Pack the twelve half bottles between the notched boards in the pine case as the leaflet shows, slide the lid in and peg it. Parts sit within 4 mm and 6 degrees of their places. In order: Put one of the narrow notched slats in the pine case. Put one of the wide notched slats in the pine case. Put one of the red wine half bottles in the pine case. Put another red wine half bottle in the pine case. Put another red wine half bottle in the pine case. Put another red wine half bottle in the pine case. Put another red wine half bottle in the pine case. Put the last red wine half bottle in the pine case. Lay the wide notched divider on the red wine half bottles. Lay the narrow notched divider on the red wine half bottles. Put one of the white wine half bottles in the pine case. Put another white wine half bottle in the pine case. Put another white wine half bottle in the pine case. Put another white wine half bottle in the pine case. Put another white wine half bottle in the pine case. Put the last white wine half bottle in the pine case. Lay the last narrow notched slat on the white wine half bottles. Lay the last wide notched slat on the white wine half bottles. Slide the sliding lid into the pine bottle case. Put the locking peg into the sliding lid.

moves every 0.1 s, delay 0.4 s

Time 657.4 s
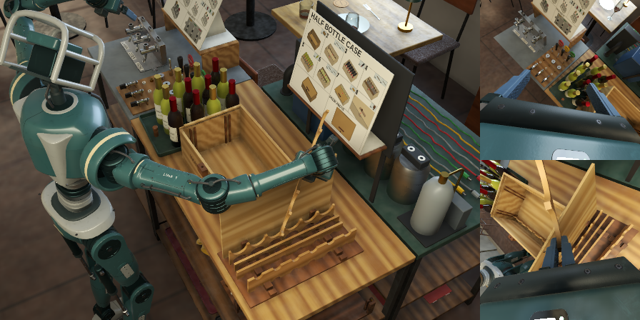C546 R544789524488582556594528480008e481758475 L390740665529575559590501455110e308728653

R473499556480486493500e500481550
R469506553480486494500e498486551
R467513549481486495500
R465522545484486497500
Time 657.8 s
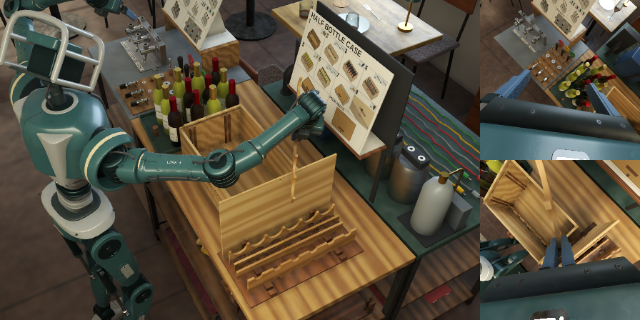C546 R538778549490593536599512498008e485750492 L390740665529575559590501455110e308728653

R464530542488486499500
R468537536494486500500
R474543528500486500500
R482547518507488500500
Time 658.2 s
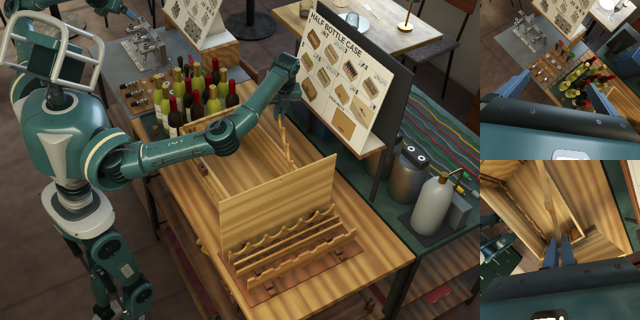C546 R524781575495600501598505520008e484744519 L390740665529575559590501455110e308728653

R489548510512489501500
R495540503511492501500
R498529500508496500500
R499517499504498500500
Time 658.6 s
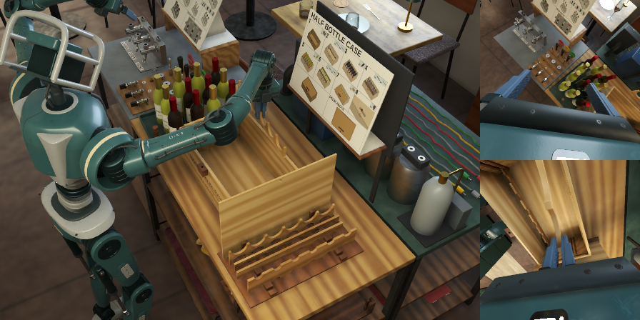C546 R512796588497600492592506538008e483749526 L390740665529575559590501455110e308728653

R499507499
R500502500
hold
hold
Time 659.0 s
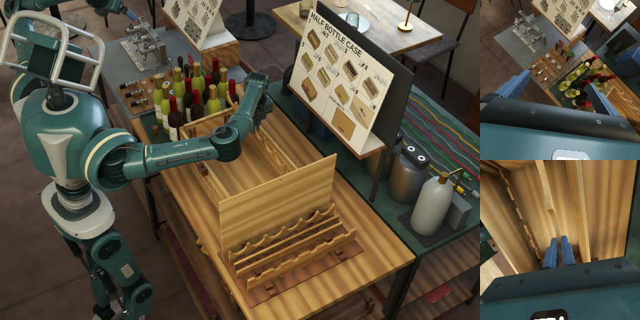C546 R509813591497600506587500549008e486758518 L390740665529575559589501455110e308728653

hold
R500502500
R500505500
R500509500
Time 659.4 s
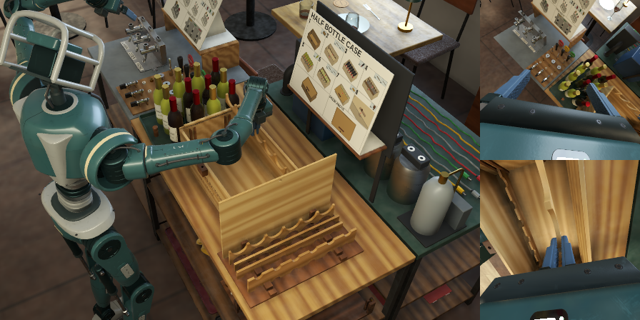C546 R509815591496600507587500550008e487759517 L390740665529575559590501455110e308728653

R500511500
R501512499
R501511497499500500500
R502510497498500499500
R502509498498500498500
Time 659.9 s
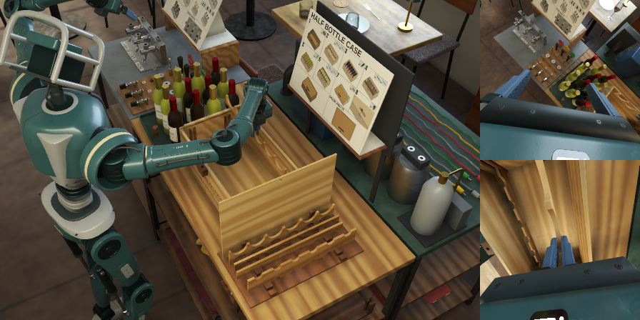C546 R509818591496600507587500550008e487760518 L390740665529575559590501455110e308728653

R501509499497500498500
R500511499497500498500
R500513499498501499500
R500516500
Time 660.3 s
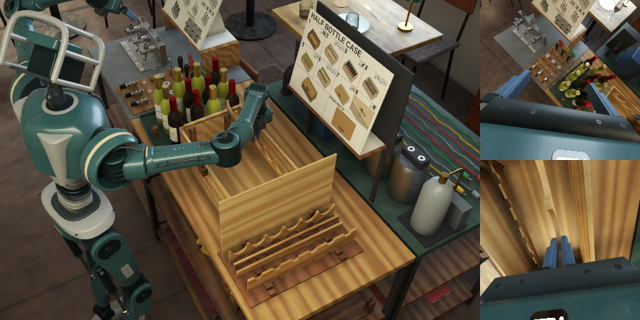C546 R509822590497600505587500550008e487762518 L390740665529575559590501455110e308728653

R500521500500500500500
R500526500
R500533500e499510506
R501539500e498513507
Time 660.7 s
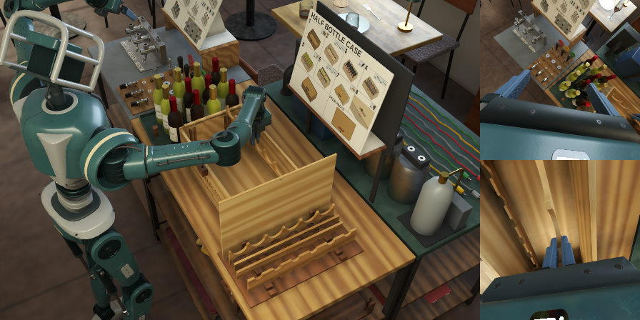C546 R509828590500600501587500549008e486764520 L390740665529575559590501455110e308728653

R501542500e497520507
R500542500
R500538500
R500533500
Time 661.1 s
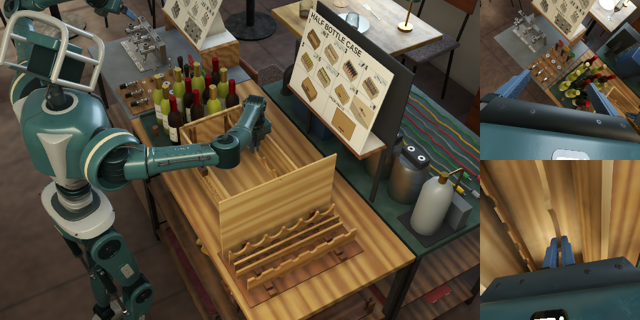C546 R509839590499600501587500550008e486768521 L390740665529575559590501455110e308728653

R500524500
R500515500
R500508500
R500504500
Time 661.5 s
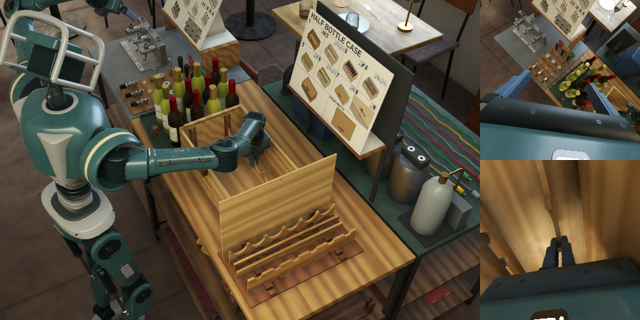C546 R509857590499600501587500550008e484777525 L390740665529575559590501455110e308728653

R500501500
R500501500500500500500
hold
hold
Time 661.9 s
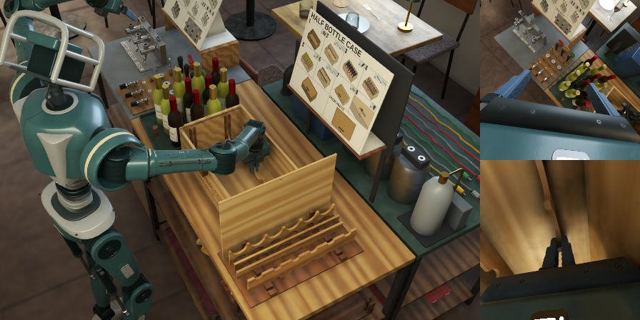C546 R509864590500600501587500550008e483781527 L390740665529575559590501455110e308728653

R500501500500500500516
hold
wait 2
R500496500
R500491500
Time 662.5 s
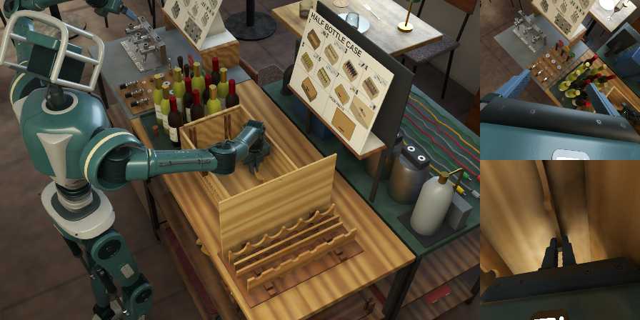C546 R509865590500600501587500550014e483781527 L390740665529575559590501455110e308728653

R500480500
R501467500
R501453500
R500442500
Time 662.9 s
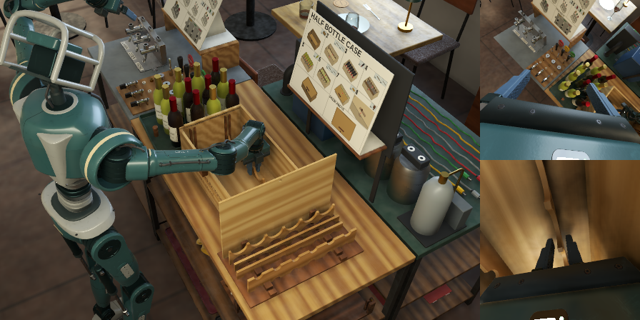C546 R509864590500600501587500550024e483780526 L390740665529575559590501455110e308728653

R500439500
R500446500
R500460501
R500477501
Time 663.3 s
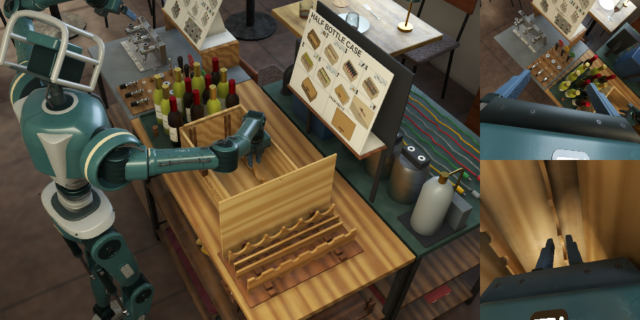C546 R510850590500600501587499550024e485774523 L390740665529575559590501455110e308728653

R500490500
hold
R500500500
hold
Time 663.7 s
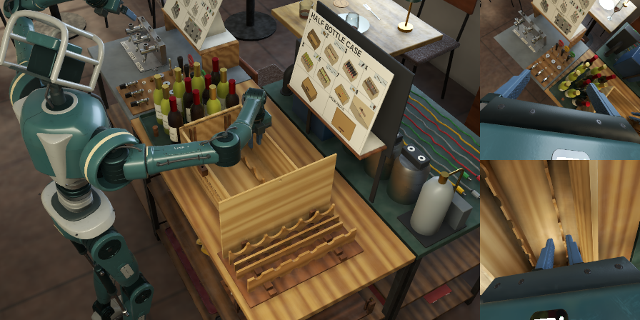C546 R510827590500600501587499550024e486763520 L390740665529575559590501455110e308728653

hold
B500502498
B502507494
B504515488
B505522483
B507528479
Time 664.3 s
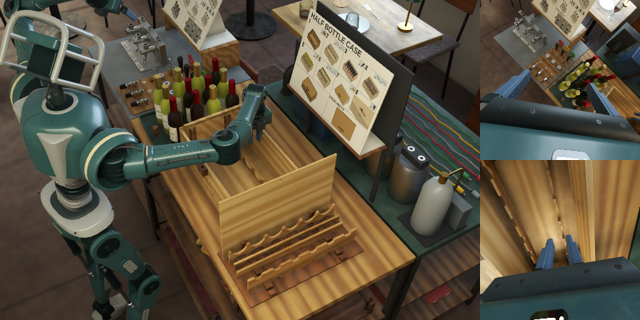C546 R510825590500600501587500550024e486762520 L390740665529575559589501455110e308728654

B508531477
B508531476
B507529477
B506524481
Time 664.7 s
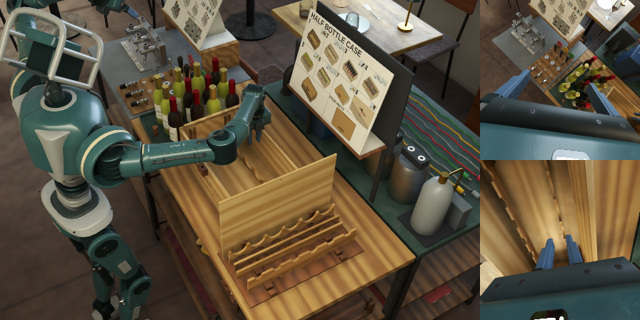C546 R508825590500600501588500547024e483762521 L391740669531575558588501452110e309728660

B504518486
B502510491
hold
hold
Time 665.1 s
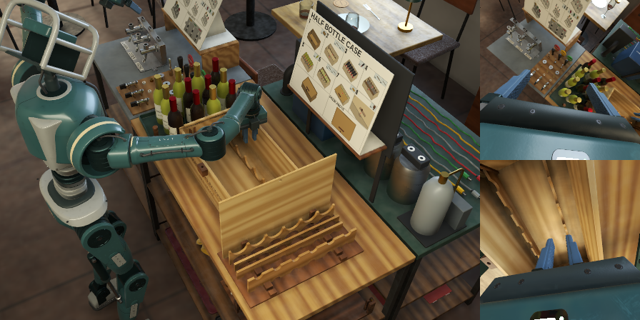C546 R505825592500600501592500540024e474762525 L393740679535575556584501446110e311728676

hold
hold
hold
L504505495500502500460
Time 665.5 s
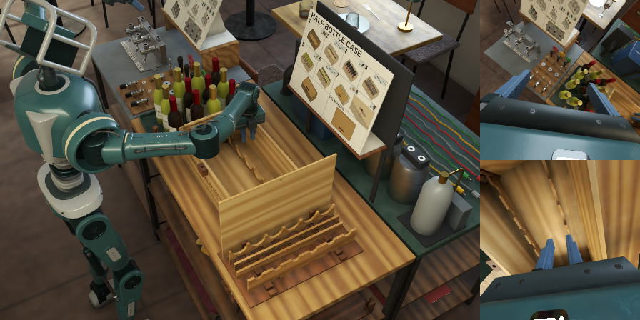C546 R504825592500600501593500538024e471762526 L395740683537575555583501444110e313728682

L510513489500504499460
L518525480500507498460
L525536472500510498460
L529542465500511498467
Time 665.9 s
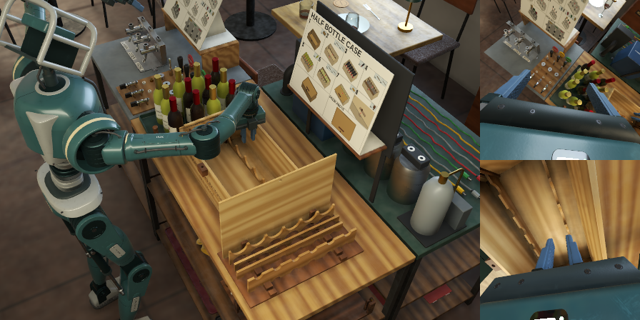C546 R504825592500600501593500538024e471762526 L395740682536575555583501444110e313728681

L531545460501511498500e527498502
L531547458501511499500e534496500
L530547458501511499500e541499498
L529547459501511499500e546502496
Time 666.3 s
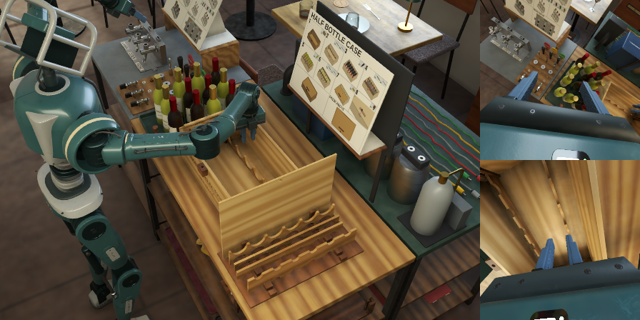C546 R504825592500600501593500538024e471762526 L404752672545574550575499434074e319730683

L528548460502511499500
L526549461502511499500
L524549464501510499500
L518543473501508498500
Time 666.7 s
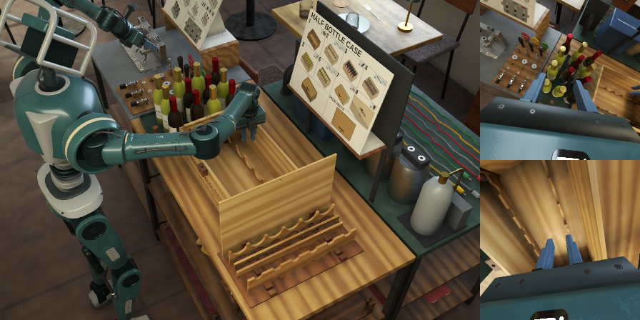C546 R504825592500600501593500538024e471762526 L415770657553572545565499424054e331728683

L512536481501506498500
L506523490
L502512496500501500500
hold
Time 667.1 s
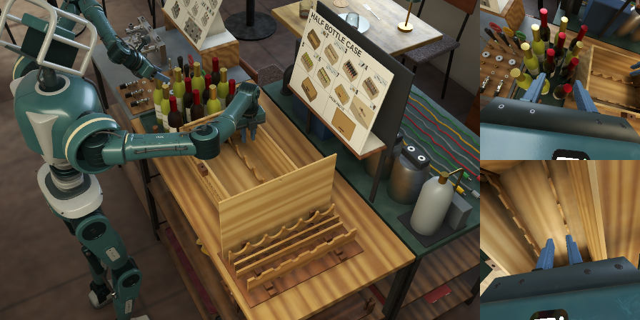C546 R504825592500600501593500538024e471762526 L426792640560571538553501415054e354733679

hold
L500500501
hold
hold
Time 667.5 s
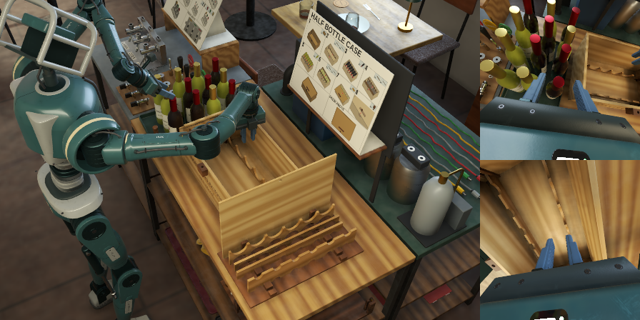C546 R504825592500600501593500538024e471762526 L430803634563569535548501412054e362739678

hold
hold
L500501500
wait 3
L501503500
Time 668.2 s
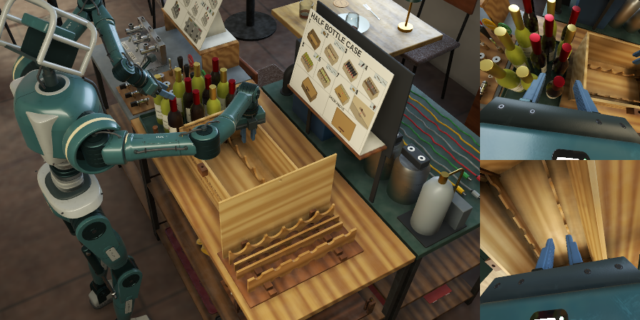C546 R504825592500600501593500538024e471762526 L430803634563570535548501412054e362739678

L502506501
L503513502
L505518502
L505521502e508510498
L504519501501501499500
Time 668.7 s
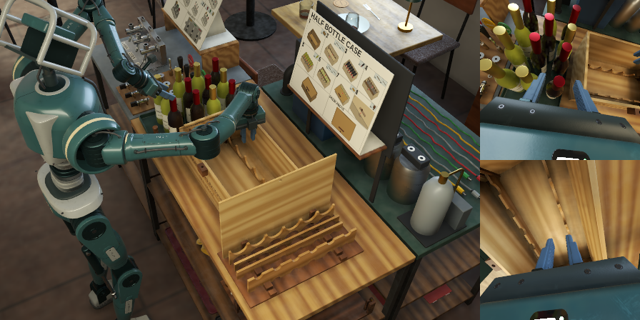C546 R504825592500600501593500538024e471762526 L430804635563570535548501412054e363740678

L502515501
L502509501500500500461
hold
hold
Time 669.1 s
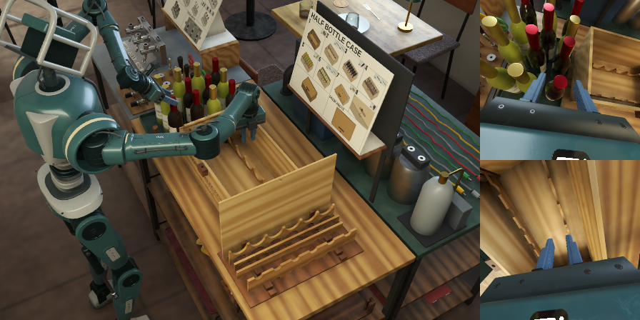C546 R504825592500600501593500538024e471762526 L432812635563570535548501412054e365743678

hold
hold
hold
R499499501500500500540
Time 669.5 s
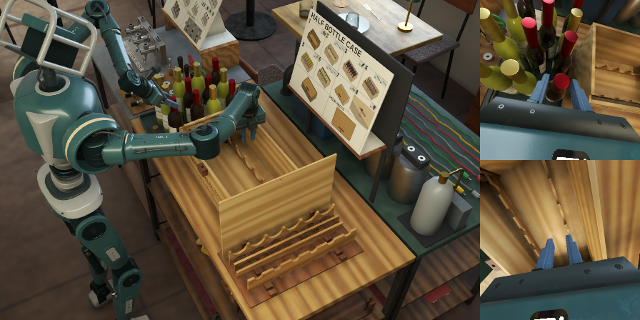C546 R504825592500600501593500538024e471762526 L433816636563569535547501412037e367746677

R496492505502498501540 L499495500
R491484511504496502540 L499489500
R482472518507493503540 L500475500
R473461525511490504540 L500464500
R469453530513488505500 L499451500
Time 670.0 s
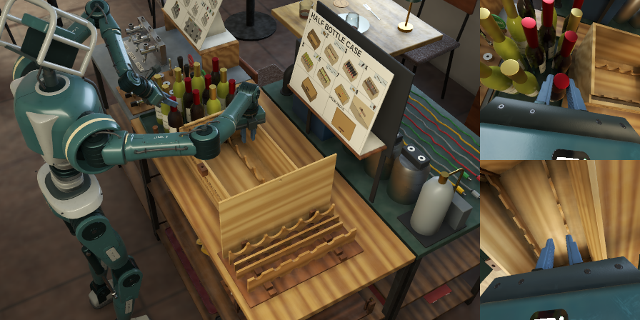C546 R503824592500600501593500538029e471762526 L433816636563569535547501412026e367746678

R468451533514487506500 L498444500
R466450536514486507500 L499440501500499497500
R465450537514486507500 L500442503498498496500
R465449537514486507500 L502449503494495492500e478483501
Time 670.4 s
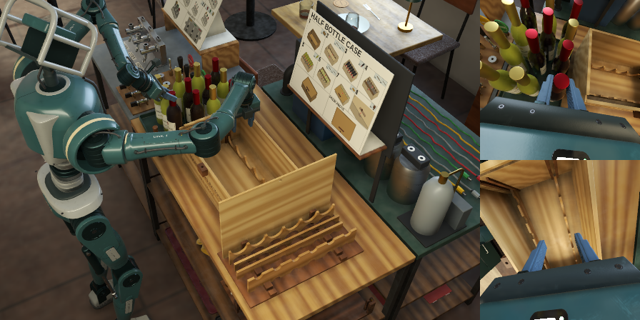C546 R496813600495599512588499547060e471759525 L432807636562570535547501412026e364741678

R466449536514486506500 L502458503490492488500e481490503
R466448536515486506500 L502466506486488485500e482498506
R466450534515487506500 L502472510483486484500e482504508
R469456529513489506500 L502474513482484483500
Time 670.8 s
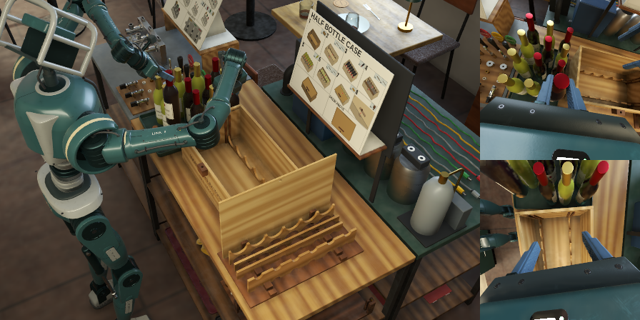C546 R482792616481594530577495564082e470754530 L432782636563570534549499413026e354729677

R474463524510490505500 L502474515483483482500
R483476515507493503500 L503475519484483481500
R491488507504497502500 L503476523484484481500
R497496502 L503477524485485483500
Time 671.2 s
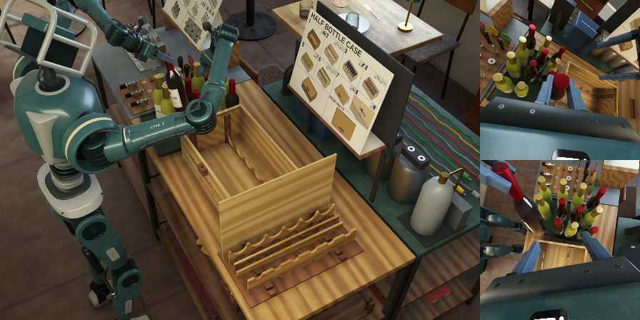C546 R467770631466583543563486576082e468749541 L433768639571563531559471425026e346728680

L504479521487486484500
L503485514491490488500
L501491507494494492500
L499495503
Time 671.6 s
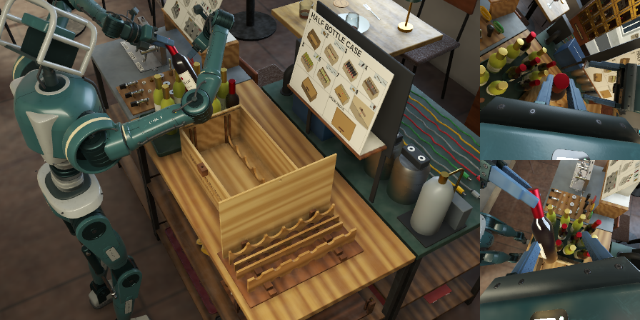C546 R460758639456576548556481581082e465747547 L434758647578551536562438452026e340732683

hold
R499500500 L499498499499500497500
L500497499
hold
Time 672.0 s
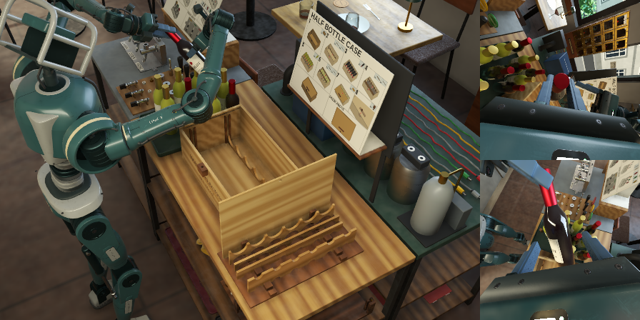C546 R459758639456576548556481581082e465747547 L436752654580544541558424471026e338734684

hold
hold
hold
R499500499 L499497498
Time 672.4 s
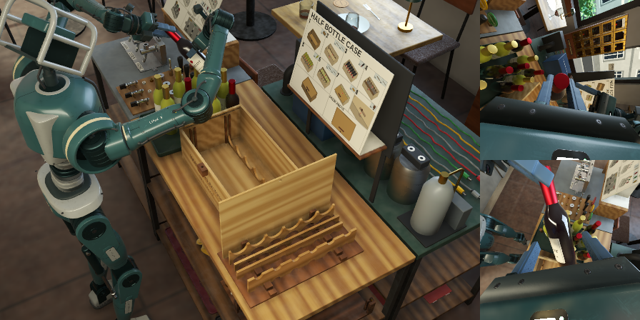C546 R459758639456576548556481581082e465747547 L435751654580544542557423472026e338734684

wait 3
R498503502
R495507504
R491513508
R488518511500500501500
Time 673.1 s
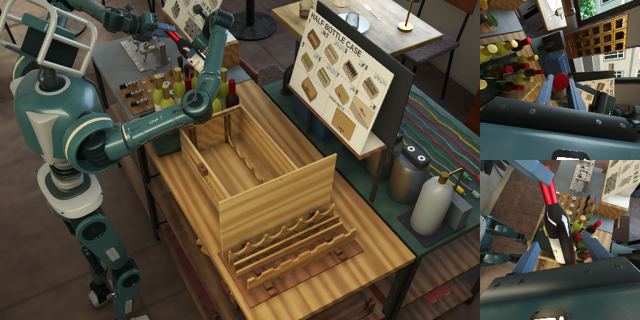C546 R459758639456576548556481581082e465747547 L435751654580544542557423472026e338733684

R487519511
R489516509
R493510506501500501500
R496505503501500501465
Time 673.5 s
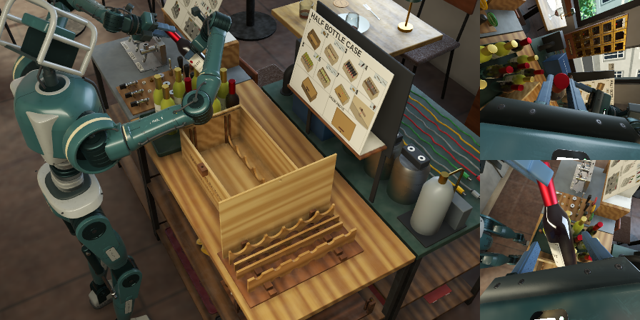C546 R456764642456576548556481581082e465750549 L435751654580544542557423472026e338734684

hold
hold
R499500499
hold
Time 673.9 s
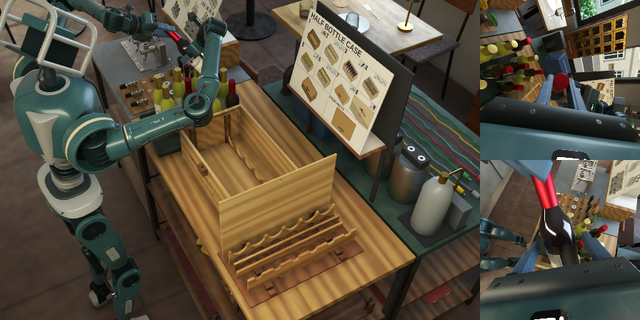C546 R453769645455575549556481581082e465752550 L435751654580544542557423472026e338734684

hold
L500498500500500498515
L500498500500500498514
hold
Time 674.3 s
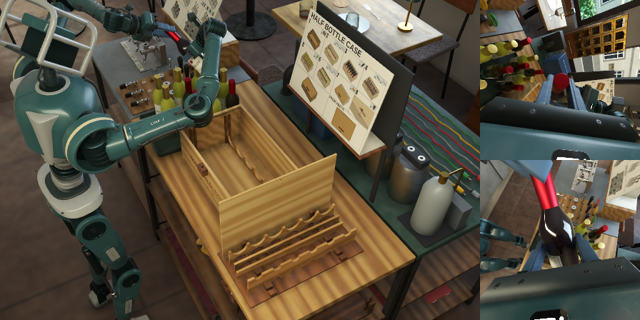C546 R452769645455575549556481581057e465753550 L435751654580544542557423472026e338734684

hold
R500497500
R503500498 L496499498
R507504496500499499500 L493498496500500501515
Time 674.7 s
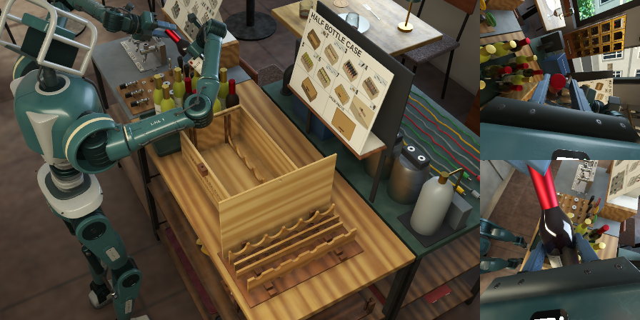C546 R452770645455575549556482581057e465753550 L435750654580543542556422472040e338733684

R513511492502497497500 L490500494502501503500e494493498
R518518487505493494500 L489507495505503507500
R520525482508488490500e509512479 L495523500510506513500
R520529480510484486500e508515475 L503540505514508519500
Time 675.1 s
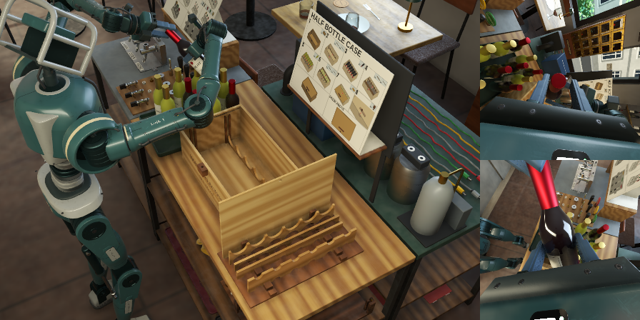C546 R453770645455575548556481581057e465753549 L434750653580542542556422472041e337734685

R519531478511482484500 L511553508516510523500
R519533477512480483500 L515560511517511525500
R518534478513480482500 L516563513518511525500
R516536479513480482500 L515562514517510523500e532509494
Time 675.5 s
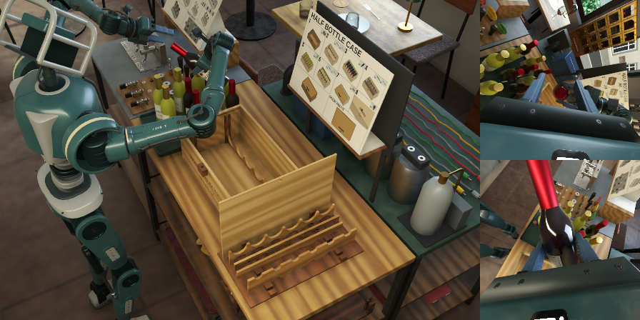C546 R461780639457576549541468585057e468758544 L432757653576549542564435460055e336732684

R514537479513480482500 L513556513514509520500
R513536479512481482500 L510547510512508517500
R510534483510484485500 L505533507508505511500
R507532488508487489500 L501520504503502505500
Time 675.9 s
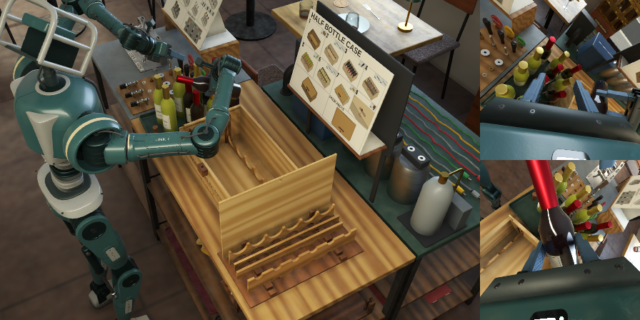C546 R469796630462577552504446584057e471767532 L438783658562564545573474436055e347736683

R503525493505492493500 L499509502501501501500
R502516497502497496500
R501507499
hold
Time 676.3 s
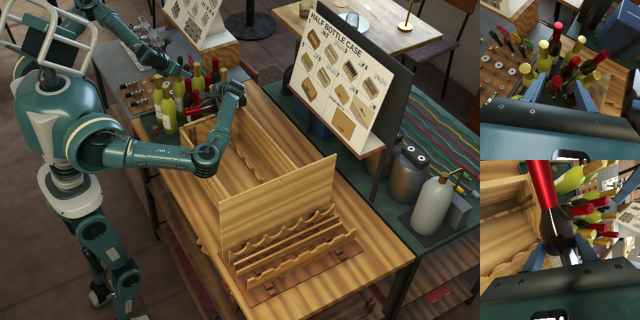C546 R475812623466577555469436570057e470777521 L442802662552569550569501428055e358740680

R500498500501500500500
hold
hold
hold
